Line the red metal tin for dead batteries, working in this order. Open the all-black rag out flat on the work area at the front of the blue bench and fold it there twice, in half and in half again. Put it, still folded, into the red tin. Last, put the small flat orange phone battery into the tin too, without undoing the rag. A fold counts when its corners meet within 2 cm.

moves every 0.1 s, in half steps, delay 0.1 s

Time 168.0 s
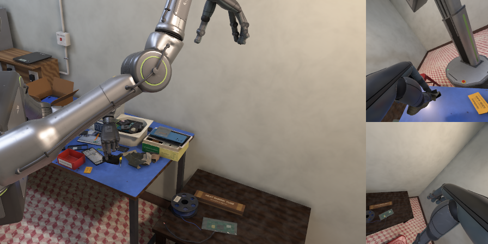C529 R530558495500600500595500532114t518487647i525624648m505625649r485625645l467623622e478567436 L413734579504598481485519597000t513453648i520438650m508446575r488449566l474451560e336677580

L379496539502522502500
L381496539502522502500
L381496539502524500500
L381496539502524500500
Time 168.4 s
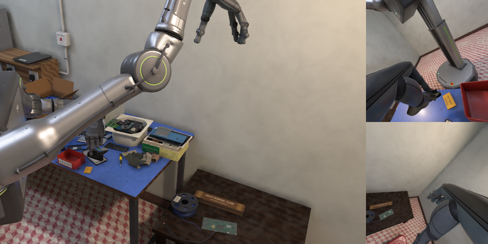C529 R529558495500600500595500532114t518487647i525624648m505625649r485625645l467623622e478567436 L394734585501598482496518598000t513453648i520438650m508446575r488449566l474451560e326671582

L383498537502524502500
L389500535502522502500
L401504531
L413508528500508502500
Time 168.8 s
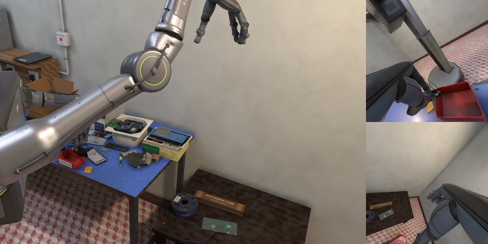C529 R529558495500600500595500532114t518487647i525624648m505625649r485625645l467623622e478567436 L374734592499598482510518598000t513453648i520438650m508446575r488449566l474451560e316662584

L427512524
L440514518
L462510511
hold
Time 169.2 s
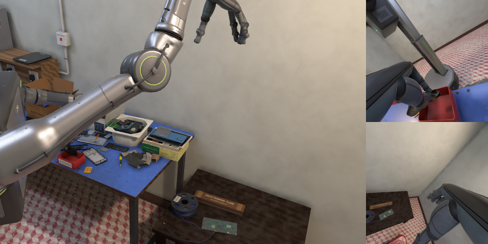C529 R529558495500600500595500532114t518487647i525624648m505625649r485625645l467623622e478567436 L361736597498598482513518597000t513453648i520438650m508446575r488449566l474451560e310658583

L494498500502502500500
hold
hold
hold
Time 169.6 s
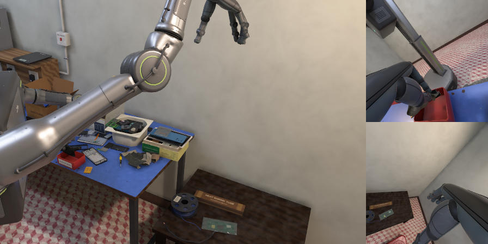C529 R530558495500600500595500532114t518487647i525624648m505625649r485625645l467623622e478567436 L358737598498598483514518597000t513453648i520438650m508446575r488449566l474451560e310658583

hold
hold
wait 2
L500506494508502512500
L500516494517506522500
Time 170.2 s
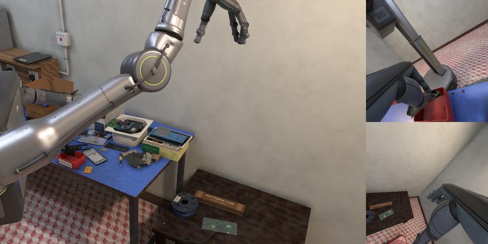C529 R530558495500600500595500532114t518487647i525624648m505625649r485625645l467623622e478567436 L358737598498598483514517598000t513453648i520438650m508446575r488449566l474451560e310658583

L502522492523508531500
L502524492523508533500
L502524492517506524500
L502526494512504516500
